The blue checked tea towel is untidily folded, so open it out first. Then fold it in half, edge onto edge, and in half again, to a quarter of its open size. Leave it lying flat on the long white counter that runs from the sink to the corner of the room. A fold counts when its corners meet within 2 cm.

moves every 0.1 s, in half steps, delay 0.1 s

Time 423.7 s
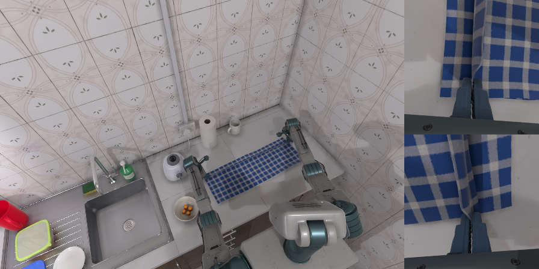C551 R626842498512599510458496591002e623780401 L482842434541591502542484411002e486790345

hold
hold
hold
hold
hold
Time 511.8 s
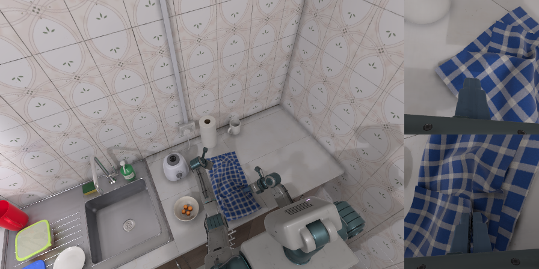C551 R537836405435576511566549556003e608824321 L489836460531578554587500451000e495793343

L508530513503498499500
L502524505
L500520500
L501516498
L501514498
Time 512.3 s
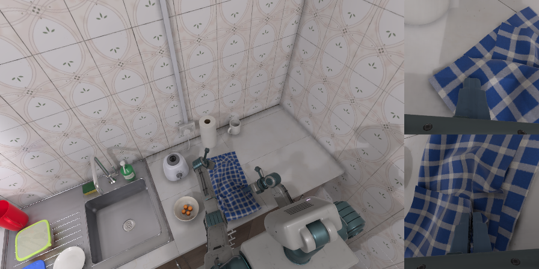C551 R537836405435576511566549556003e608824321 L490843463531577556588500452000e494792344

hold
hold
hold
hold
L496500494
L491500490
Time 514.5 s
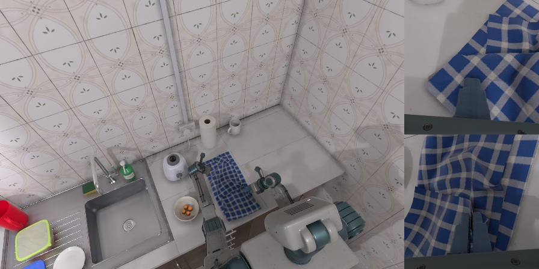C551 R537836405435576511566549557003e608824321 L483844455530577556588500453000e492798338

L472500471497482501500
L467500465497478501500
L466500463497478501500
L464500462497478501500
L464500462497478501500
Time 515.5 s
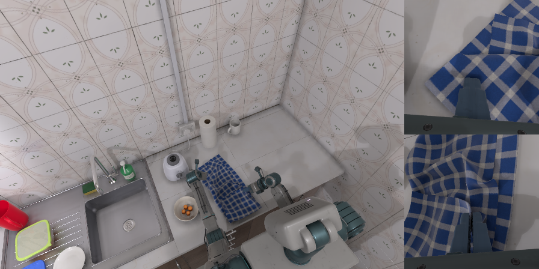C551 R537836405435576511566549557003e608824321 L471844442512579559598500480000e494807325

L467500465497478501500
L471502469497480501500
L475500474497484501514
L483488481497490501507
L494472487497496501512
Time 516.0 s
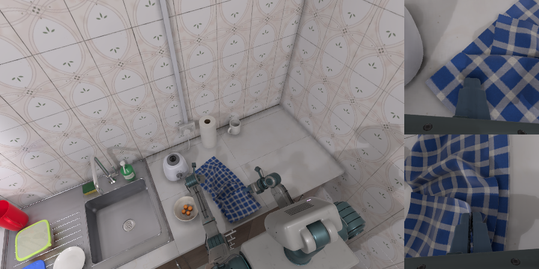C551 R537836405435576511566549557003e608824321 L466843437505580559600500491000e495810321

L503448491
L513426492498504499520
L521412495497512501500
L527408495496520501514
L531408496495526502500
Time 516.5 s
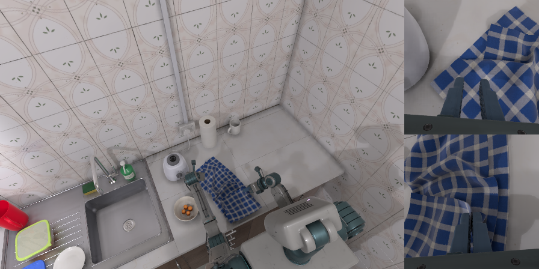C551 R537836405435576511566549557003e608824321 L469830436508582557599500485028e496809323

L535412497493528502504
L533424497494524500500
L528438497496518501500
L520460496497512501500
L511476498
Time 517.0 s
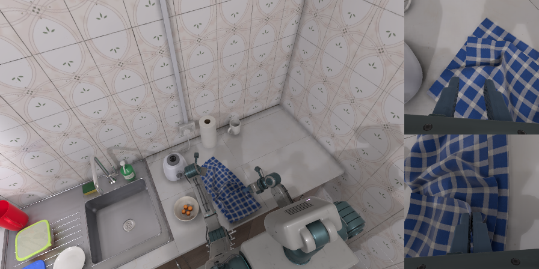C551 R537836405435576511566549556003e608824321 L474818436515583553596500472032e497805329

hold
hold
hold
hold
L504506508501502498500
L508514520503504497500
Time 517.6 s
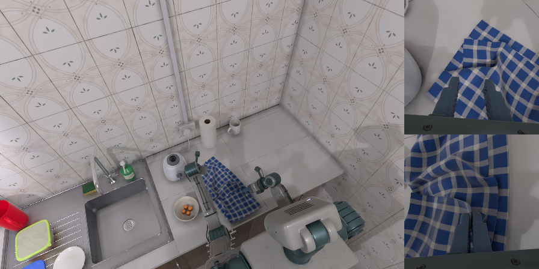C551 R537836405435576511566549556003e608824321 L475817437516583553596501471032e497805330

L515528537506506496500
L521538550508506496500
L523546555510508497500
L525548557511508498500
L525550555512508496500
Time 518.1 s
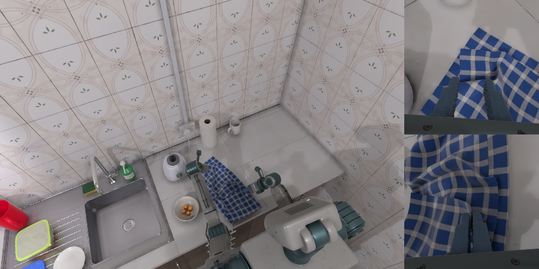C551 R537836405435576511566549556003e608824321 L479825447520580556594500466032e497802333

L524552553512508496500
L523558548
L519560543
L517554536
L514544526
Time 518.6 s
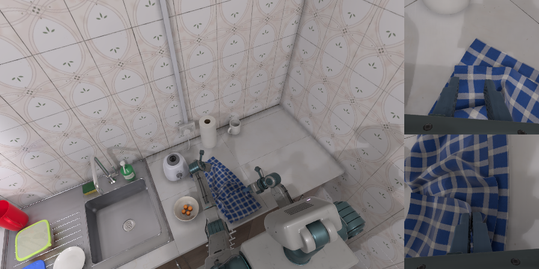C551 R537836405435576511566549556003e608824321 L482836456524577559593500463032e496799337

L509534516
L506528506
L502524501
L501520498
L501518498
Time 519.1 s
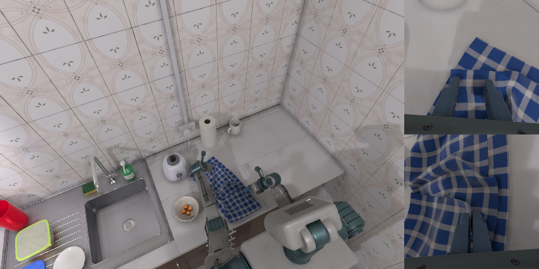C551 R537836405435576511566549556003e608824321 L484842458523577559593500463032e495798338

L501514498
hold
hold
hold
hold
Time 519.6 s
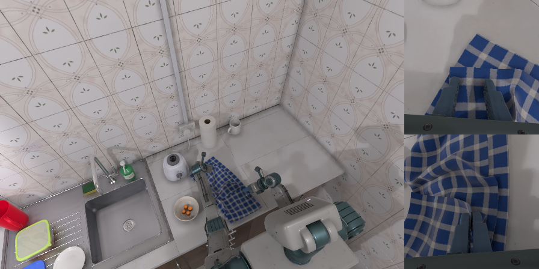C551 R537836405435576511566549557003e608824321 L484844458523577559593500463032e495798338

L499502497500502500493
hold
hold
L501502498498500499504
hold
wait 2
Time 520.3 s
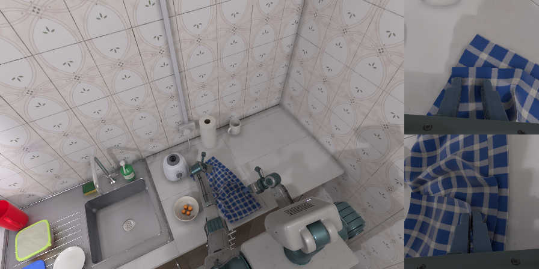C551 R537836405435576511566549557003e608824321 L484844458523577559593500463026e495798338

L501502498500500500494
hold
hold
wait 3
L501502496498500499494
hold
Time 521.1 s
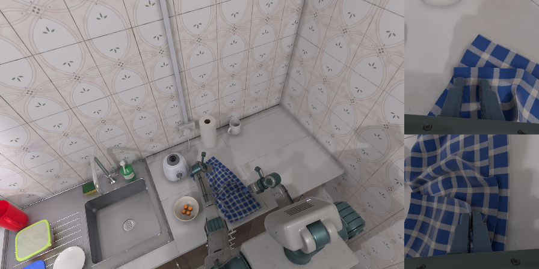C551 R537836405435576511566549557003e608824321 L484844458523577559593501463015e495798338

L501502496498500499495
hold
L501502496500500500497
hold
hold
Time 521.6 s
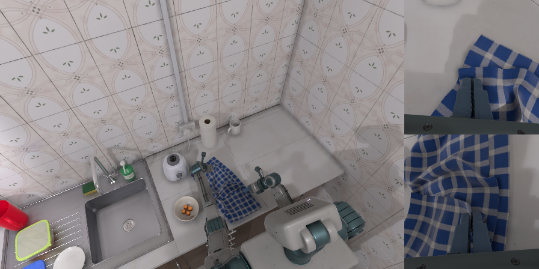C551 R537836405435576511566549557003e608824321 L484844458523577559593501463002e495798338

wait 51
L501496496
L503488497
L503478497
L505468498
L505460498501506498495
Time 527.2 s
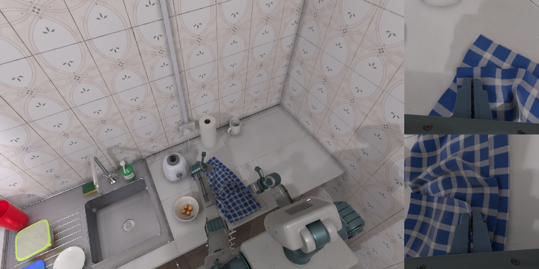C551 R537836405435576511566549556003e608824321 L484841458523577559593500463002e496798338

L509458499501512498500
L510458501503520499500
L512460502503522499500
L511464504503522499500
L511472504501518498500
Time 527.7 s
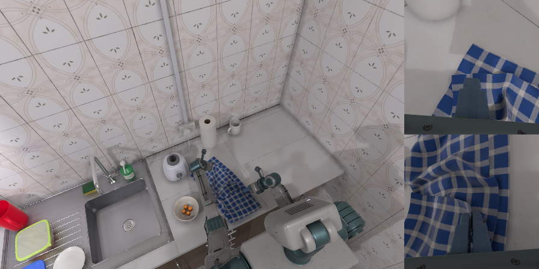C551 R537836405435576511566549556003e608824321 L486835458529576557589500454000e494796340

hold
L504488499
hold
hold
hold
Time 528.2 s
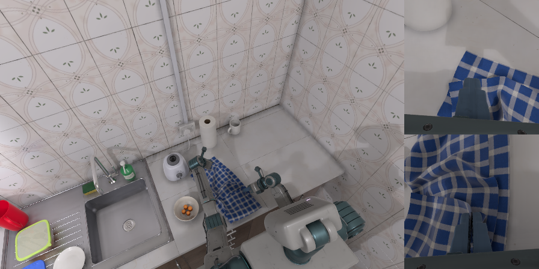C551 R537836405435576511566549556003e608824321 L487832459533576555586500449000e493795342

hold
L501498498502500501540
L501498498502500501540
L501498498500500500540
L501496498500500500540
L499496497500500500540
L499496497500500500534
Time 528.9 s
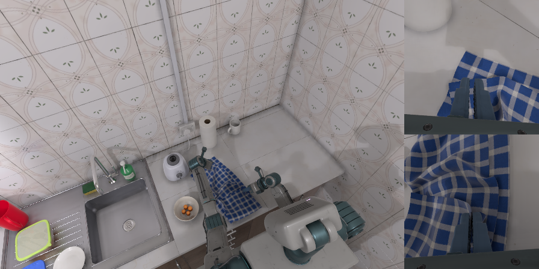C551 R537836405435576511566549556003e608824321 L487832459533576556586500449028e493795341

hold
hold
L501500498500498500500
L502508501500492500500
L503518503499486502500
L506530506499478502500
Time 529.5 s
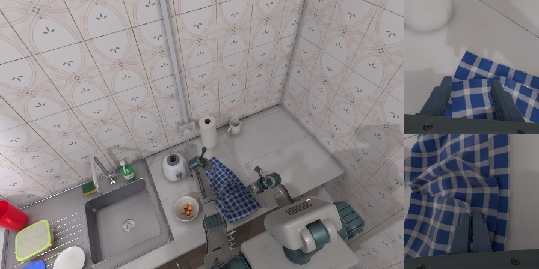C551 R537836405435576511566549556003e608824321 L487833459532576556587500451051e494795341

L506534506497476501500
L507530505497476501500
L503526503498482499500
L500524500
L499524497500494500500
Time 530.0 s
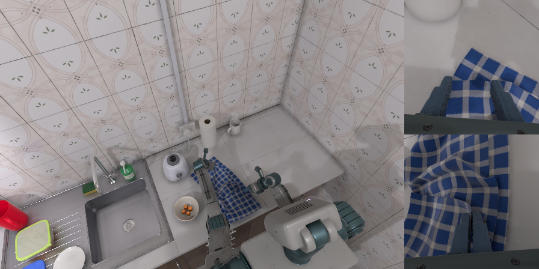C551 R537836405435576511566549556003e608824321 L488840461524577559593500463051e497796340

L499522497
L501520496
L501516498
L501510498
hold
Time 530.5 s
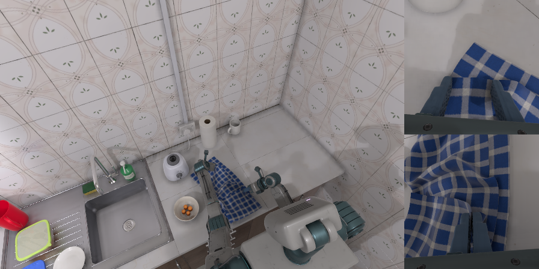C551 R537836405435576511566549556003e608824321 L488843461523577559594500465051e497796340

hold
hold
L501504498500500500492
hold
hold
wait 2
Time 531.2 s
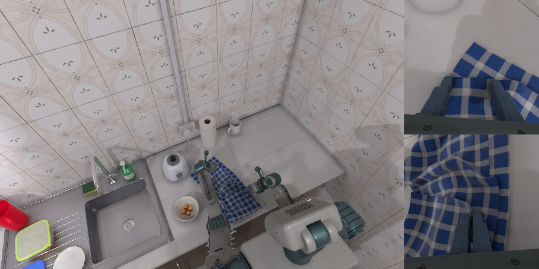C551 R537836405435576511566549557003e608824321 L488844461522577560594501465046e497796340

hold
L501504496498500499493
hold
L501504496498500499492
hold
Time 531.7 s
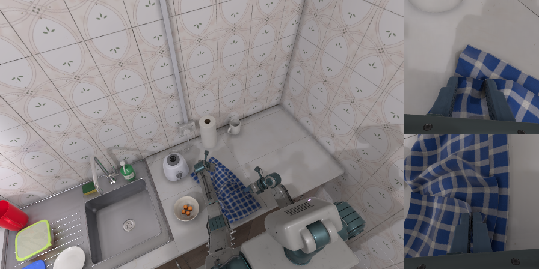C551 R537836405435576511566549557003e608824321 L488844461522577560594500465029e497796340

L499504497498502499493
hold
L499504497498500499492
hold
hold
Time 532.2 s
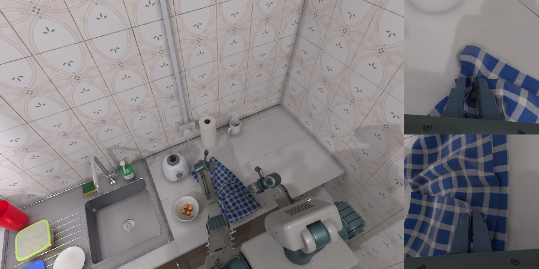C551 R537836405435576511566549557003e608824321 L488844461523577560593500464015e497796340

L501504496500500500500
L501504496500500500494
hold
hold
L499504497498500499497
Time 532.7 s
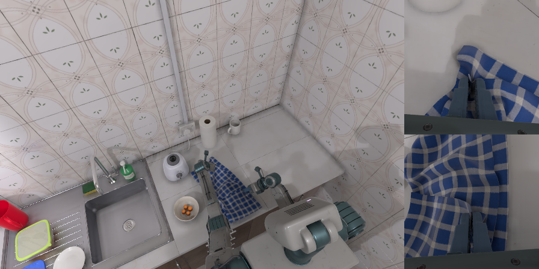C551 R537836405435576511566549557003e608824321 L488844461523577560594500465009e497796340

hold
hold
hold
hold
hold
hold
hold
hold
hold
L499504497499500502500
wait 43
L499500497500502500500
L499494497
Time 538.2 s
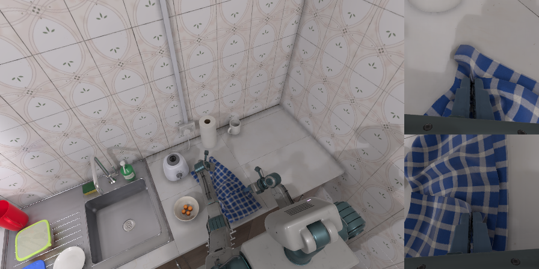C551 R537836405435576511566549557003e608824321 L488843461523577560593500464004e497796340

L499488497500504500500
L499478497500506500500
L501470496501508498500
L501466496503508499500
L501466496503508499500
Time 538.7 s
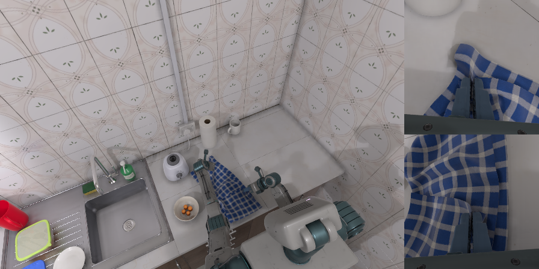C551 R537836405435576511566549556003e608824321 L488840461526577559592500460004e497796340

L501466496502508501500
L501468498500508500500
L503468497500508500500
L503472497501506498500
L501476496501506498500
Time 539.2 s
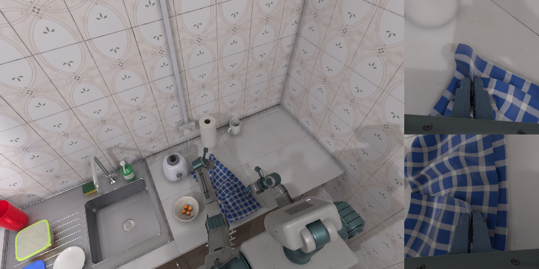C551 R537836405435576511566549556003e608824321 L488834460529576558590500456004e496795341

L501482498
hold
hold
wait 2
L499502496
L498508493
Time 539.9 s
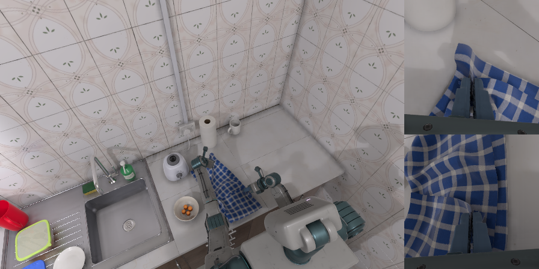C551 R537836405435576511566549556003e608824321 L488833461530576558589500455004e496795341

L497518490500502500500
L497524490500504500500
L496526486
L497526484500504500500
L496522480502504501500
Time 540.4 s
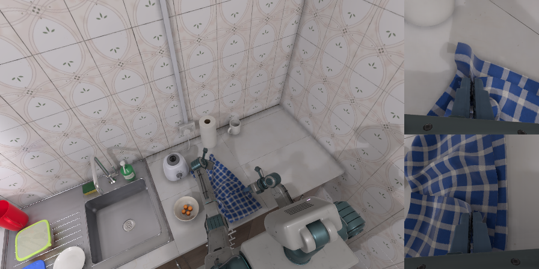C551 R537836405435576511566549556003e608824321 L488837459531576557588500453004e495796340

L495518477502504501500
L493516472500504500500
L493512470500504500500
L493510472
L496508475500502500540
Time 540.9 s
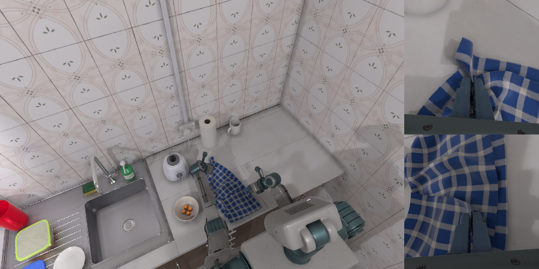C551 R537836405435576511566549557003e608824321 L487841454532576556587500451004e495799336

L497504484500502500540
L499500491500502500540
L499500496500500500540
L499498497500500500540
L501498498500500500526
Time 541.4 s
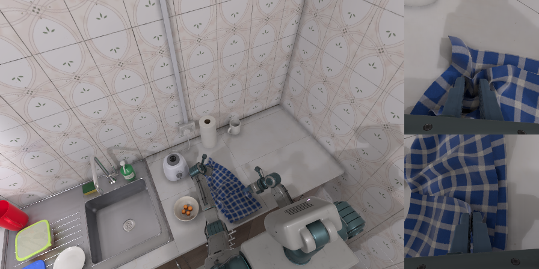C551 R537836405435576511566549556003e608824321 L486842453532576556587500450040e495801335

L501496498
hold
hold
hold
L499494497
L498482493
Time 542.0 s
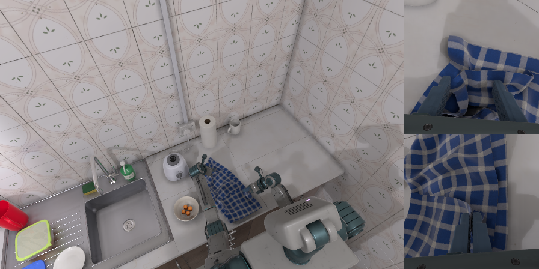C551 R537836405435576511566549556003e608824321 L486842453532576556587500450055e495800335

L496466488
L490450480
L485440476
L481440474
L484444478
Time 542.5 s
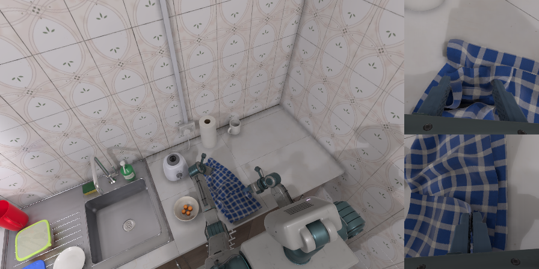C551 R537836405435576511566549556003e608824321 L485834449532576556587500450055e495802333

L491460484
L495476490
hold
hold
hold
